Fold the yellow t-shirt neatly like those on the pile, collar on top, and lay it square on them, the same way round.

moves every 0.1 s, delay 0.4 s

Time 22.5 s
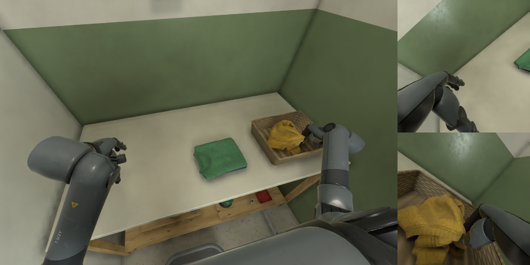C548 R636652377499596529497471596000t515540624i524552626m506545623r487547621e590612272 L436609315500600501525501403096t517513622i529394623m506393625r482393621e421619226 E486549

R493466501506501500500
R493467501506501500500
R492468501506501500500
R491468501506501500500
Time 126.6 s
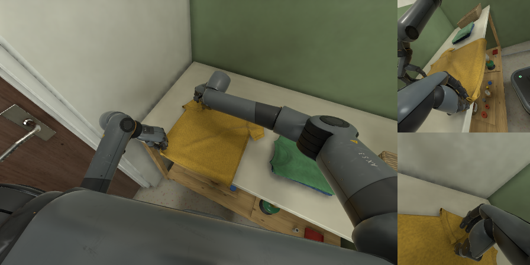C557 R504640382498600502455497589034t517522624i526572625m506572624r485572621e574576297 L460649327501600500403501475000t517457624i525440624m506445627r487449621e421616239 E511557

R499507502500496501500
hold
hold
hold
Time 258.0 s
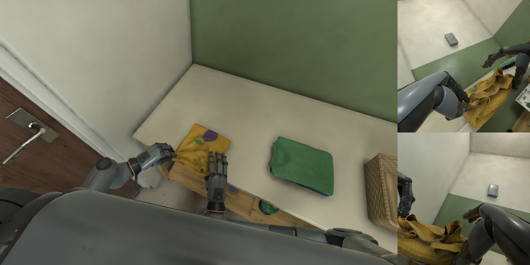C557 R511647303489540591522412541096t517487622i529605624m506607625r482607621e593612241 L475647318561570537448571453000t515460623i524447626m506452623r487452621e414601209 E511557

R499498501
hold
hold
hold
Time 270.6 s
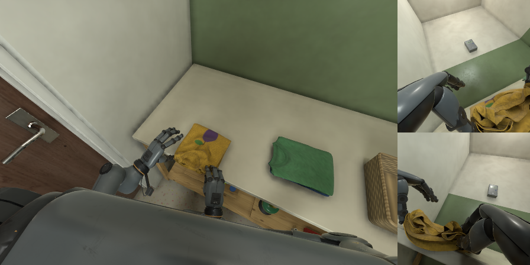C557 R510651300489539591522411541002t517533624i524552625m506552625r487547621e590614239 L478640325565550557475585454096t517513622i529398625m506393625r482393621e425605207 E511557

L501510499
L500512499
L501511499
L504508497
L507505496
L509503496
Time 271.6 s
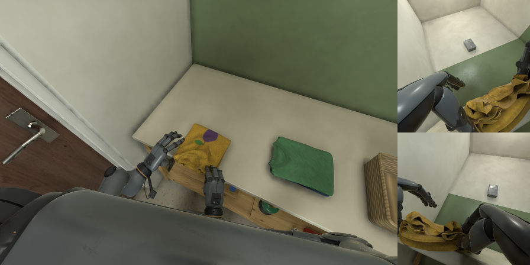C557 R510651300489540591522411541002t517533624i524552625m506552625r487547621e590614239 L480645324565550557475585454096t517513622i529398625m506393625r482393621e429607207 E511557

L500493501
L500493501
L499493502
L499493502
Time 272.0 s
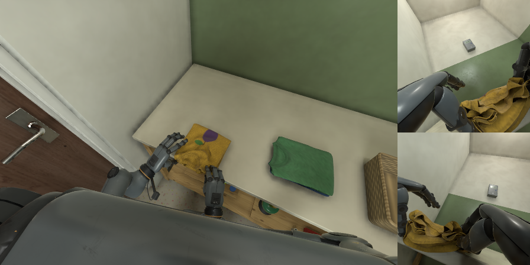C557 R510651300489540591522411541002t517533624i524552625m506552625r487547621e590614239 L482645323565550557475585454096t517513622i529398625m506393625r482393621e430606206 E511557

L499494502
L499496501
hold
hold
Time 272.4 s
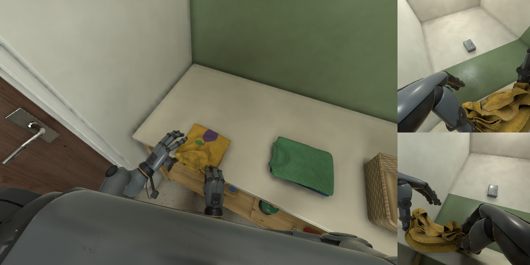C557 R510651300489540591522411541002t517533624i524552625m506552625r487547621e590614239 L482642323565550557475585454096t517513622i529398625m506393625r482393621e428605206 E511557

hold
hold
hold
hold
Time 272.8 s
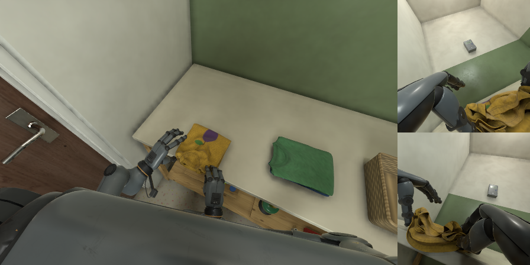C557 R510651300489540591522411541002t517533624i524552625m506552625r487547621e590614239 L482640324565550557475585454096t517513622i529398625m506393625r482393621e428605206 E511557

hold
L500503498503501502500t500498501i500501500m500502500r500503500e498500501
L500505496505503504500t500493502i499506500m500508500r501508500
L499505495506505505500t500489502i499510500m500512500r501512500
L499506496506505505500t500487501i499508499m500512500r501512500
L500506496506505505500t500490500i499508499m500512500r501512500
L500506496506505505500i499510500m500512500r501512500
L500506496506504505500i499511500m500512500r501512500
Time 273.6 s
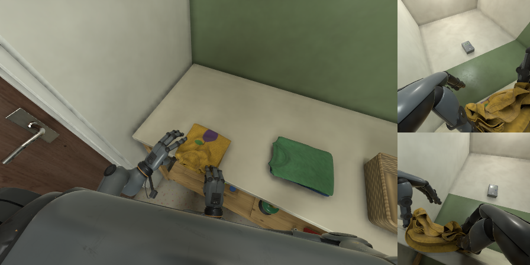C557 R510651300489540591522411541002t517533624i524552625m506552625r487547621e590614239 L482641323565550557472586458096t517511622i528401626m506395625r482396621e427605206 E511557

L500505496506504505500t500497498i499510500m500511500r501511500
L500505495505505506500t500492500i500504500m500505500r500505500
L500505495505505505500t500488500i500503500m500504500r500503500
L500503497503503503500t500497500i500502500r500505500
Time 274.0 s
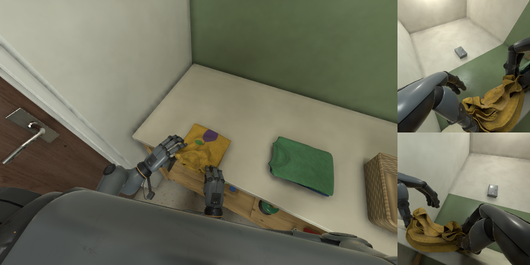C557 R510651300489540591522411541002t517533624i524552625m506552625r487547621e590614239 L482643321566550557462587468069t517497625i527413625m506411625r484412621e427606208 E511557

Lt500490499i499509499m500505499r501507500
L500500499500500500500t500498500i500501500m500501500r500501500
Lt500495500i500503500m500502500r500501500
L500500500t500499500i500496500m500499500r500496500
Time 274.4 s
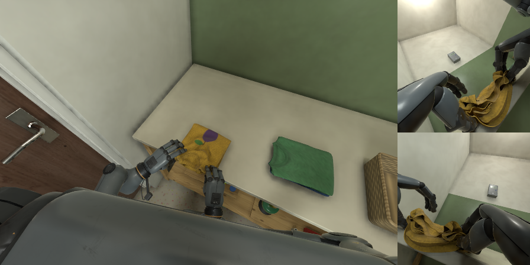C557 R510651300489540591522411541002t517533624i524552625m506552625r487547621e590614239 L482646319565550557453586479054t517491624i526421625m506420625r485421621e426606209 E511557

Lm500499500
hold
hold
hold
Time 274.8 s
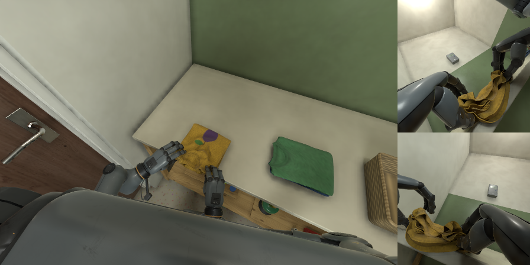C557 R510651300489540591522411541002t517533624i524552625m506552625r487547621e590614239 L482646318565550557452585479044t517485624i526426625m506423625r485425621e426606209 E511557

hold
L499501500t500495500i500505500m500505500r500505500
L499503500
L498503501m500505500r500505500
L498503501t500496500i500504500m500505500r500505500
L498504500t500496500i500504500m500505500r500505500
L498504500i500504500m500505500r500505500
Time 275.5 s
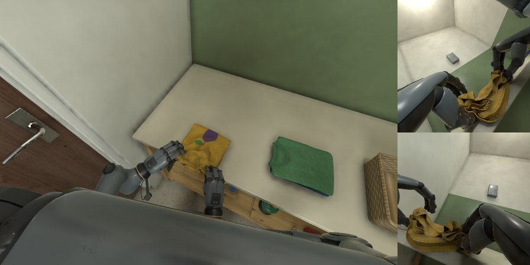C557 R510651300489540591522411541002t517533624i524552625m506552625r487547621e590614239 L482646318565550557452585479044t517483623i526424625m506423625r485423621e426606209 E511557

L498503500t499496500i500504500m500505500r500505500
L498503500t499496500i500504500m500505500r500505500
L498504500t500496500i500504500m500505500r500505500
L498504500t500496500i500504500m500505500r500505500
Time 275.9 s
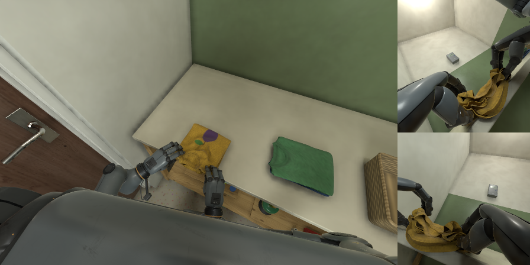C557 R510651300489540591522411541002t517533624i524552625m506552625r487547621e590614239 L481648319565550557452585479032t517478624i526430625m506430625r485430621e426607210 E511557

Lt500496500i500504500m500505500r500505500
Lt500495500i500505500m500505500r500505500
Lt500495500i500505500m500505500r500505500
Lt500495500i500505500m500505500r500505500
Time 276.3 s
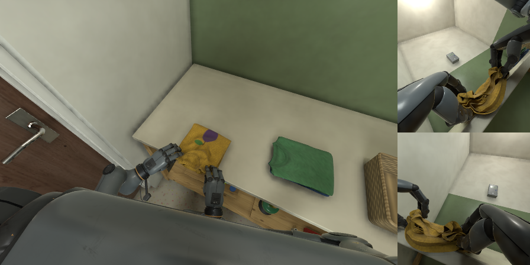C557 R510651300489540591522411541002t517533624i524552625m506552625r487547621e590614239 L480649319565550557452585479022t517474624i525434625m506436625r486436621e426607210 E511557

Lt500495500i500505500m500505500r500505500
Lt500495500i500505500m500505500r500505500
Lt500494500i499506500m500506500r500505500
Lt500493499i499506499m500506499r500506500
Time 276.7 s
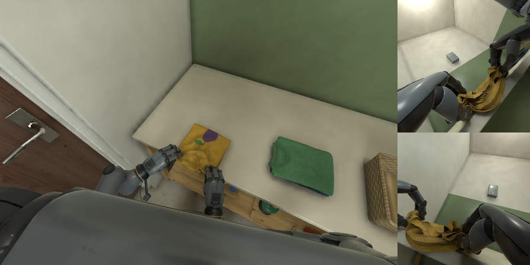C557 R510651300489540591522411541002t517533624i524552625m506552625r487547621e590614239 L480650319565550557452585479012t517469624i525439625m506442625r486442621e426607210 E511557

Lt500495499i499508499m500506499
Lt501497499i499508499
Lt501493498i500505498m500503498
Lt502481494i499509496m500506496
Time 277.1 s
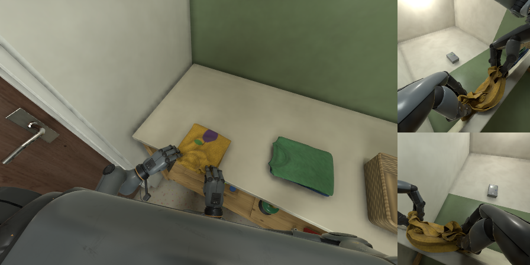C557 R510651300489540591522411541002t517533624i524552625m506552625r487547621e590614239 L480650319565550557452585479005t516466624i524443625m506446626r487448621e426607210 E511557

Lt503470489i499514494m500509495
Lt505465485i499518492m500511494
hold
hold
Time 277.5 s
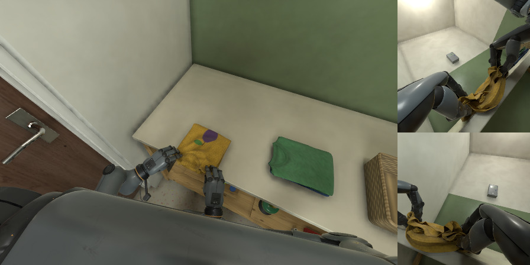C557 R510651300489540591522411541002t517533624i524552625m506552625r487547621e590614239 L480650319565550557452585479004t516468625i524447626m506449626r487452621e426607210 E511557

hold
R502494502498500501500 L501494504499500500500
R503487503497500502500e509495503 L502488508498501501500
R503485504497500503500 L503485510497501501500
R504485505496500503500 L503485511497500501500
R506486508495500503500 L504485512496500501500
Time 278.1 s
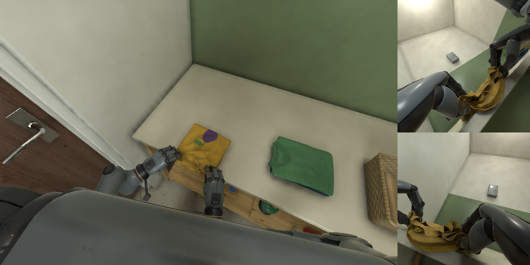C557 R510651300489540591522411541002t517533624i524552625m506552625r487547621e590614239 L480650319565550557452586479001t516465624i524446625m506448626r487452621e426607210 E511557

R509487512495501503500 L506485514494500502500e479497513
R510486514495501504500 L507486516493500503500
R510487513495500504500 L506488516494501503500
R506491508 L504493510
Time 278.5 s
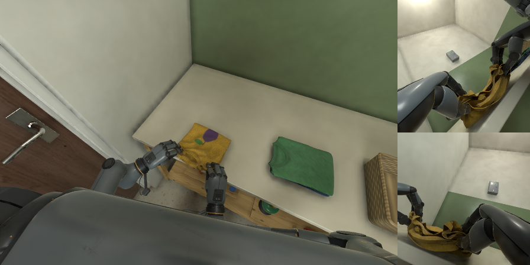C557 R511645302488544589525415546002t517533624i524552625m506552625r487547621e594612239 L481644323565553554451584476001t516465624i524446625m506448626r487452621e422607212 E511557

hold
L500499500500499500500
hold
hold
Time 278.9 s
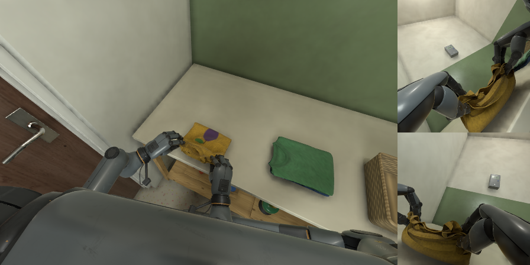C557 R515639307486551585530420553002t517533624i524552625m506552625r487547621e599608240 L484638329564560548448580469001t516465624i524446625m506448626r487452621e413606219 E511557

hold
hold
R501501500
hold
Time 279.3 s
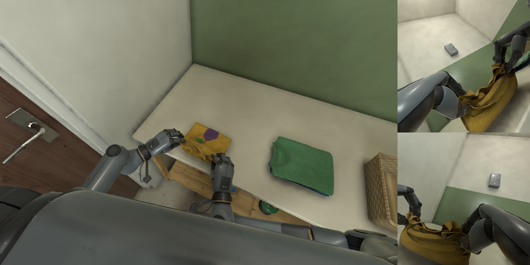C557 R515638308485551585530421553002t517533624i524552625m506552625r487547621e600608240 L484638330563561548448579468001t516465624i524446625m506448626r487452621e412606220 E511557

hold
hold
hold
hold
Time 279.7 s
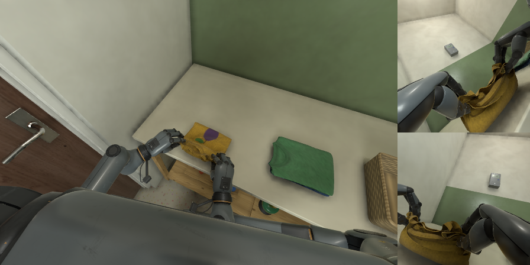C557 R515638308485551585531421553002t517533624i524552625m506552625r487547621e600608240 L484638330563561548448579468001t516465624i524446625m506448626r487452621e412606220 E511557

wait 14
R500498499 L500498500
R500493499e500492502 L500493500e499492501
R500486500e500483502 L500485500e499484501
R500479500e500479500 L500479499e499479500
R500474500e502479499 L500475499e498478500
R501475500e502479500 L500475500e498479500
R500478500e501480500 L500478500e499480500
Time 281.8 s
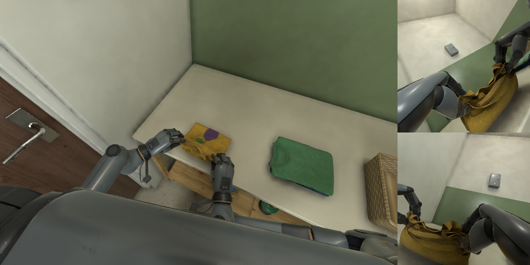C557 R515638307486551585530421553002t517533624i524552625m506552625r487547621e600608240 L484637330563561548448579468001t516465624i524446625m506448626r487452621e412605220 E511557

R500481500e500481500 L500481500e500481500
R500482500e500481500 L500482500e501481500
R500481500e500480500 L500481500e501480500
R500480500e500480500 L500480500e500480500
